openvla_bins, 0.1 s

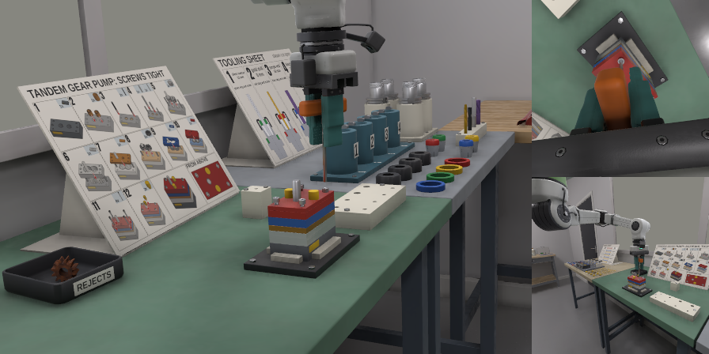R 87 -59 997, 6 98 21, 58 14 -80, 21. Base. Camera 1169, -6 -98 -21

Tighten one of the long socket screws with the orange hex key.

128 130 128 128 128 128 0 128 128 128
